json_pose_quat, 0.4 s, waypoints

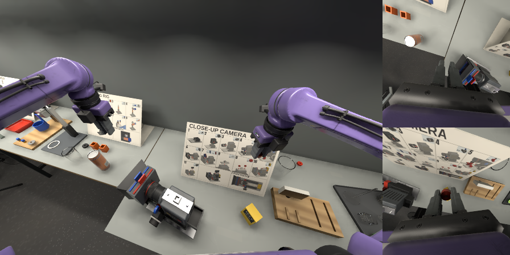R 377 -257 1150, 0 0 -100, 14 -99 0, 25. L 479 298 1186, 0 0 -100, -18 -98 0, 12. Base. Camera 131 -5 1538, 70 -3 -71, -4 -100 0
{"right": {"position": [0.377, -0.257, 1.150], "rotation": [0.002, 0.998, 0.068, 0.001], "gripper": 0.025}, "left": {"position": [0.479, 0.298, 1.186], "rotation": [0.000, -0.996, 0.088, -0.001], "gripper": 0.012}, "base": [0.000, 0.000, 0.000]}

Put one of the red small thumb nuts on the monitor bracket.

{"right": {"position": [0.352, -0.136, 1.159], "rotation": [0.002, 0.953, 0.301, 0.001], "gripper": 0.000}, "left": {"position": [0.479, 0.300, 1.185], "rotation": [-0.001, -0.996, 0.088, -0.001]}}
